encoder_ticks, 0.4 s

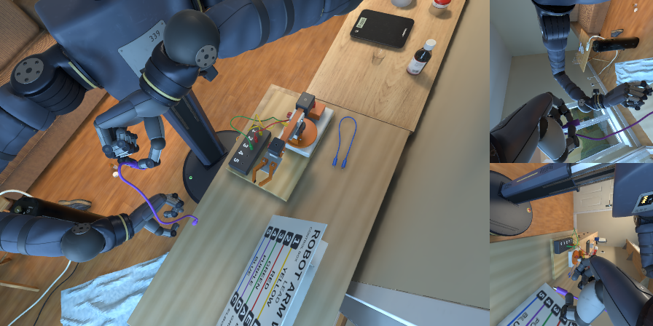R joints 84 77 -99 120 -53 48 51, 418 -199 238, 54 41 -73, -69 71 -11, 15, tips 17 26 106, 17 68 108, 6 43 74, -10 40 66, -21 39 60. L joints 100 20 -73 108 -73 43 112, 407 -161 507, 53 -63 -58, 77 64 1, 0, tips 17 -35 106, 19 -55 108, 6 -45 63, -10 -43 56, -22 -42 51. Torso joints 801. Base. Camera 671 -63 869, -39 12 -91, 61 78 -16
3004,2927,924,3419,1440,2599,2633,15,17,26,106,17,68,108,6,43,74,-10,40,66,-21,39,60,3188,2274,1212,3279,1215,2539,3319,0,17,-35,106,19,-55,108,6,-45,63,-10,-43,56,-22,-42,51,801,0,0,2048

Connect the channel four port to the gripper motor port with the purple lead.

2960,2869,919,3373,1457,2541,2582,15,18,26,106,18,68,108,6,44,74,-10,40,66,-21,39,60,3189,2274,1212,3280,1214,2539,3320,0,20,-50,98,22,-40,98,6,-45,63,-10,-43,56,-21,-42,51,801,0,0,2048
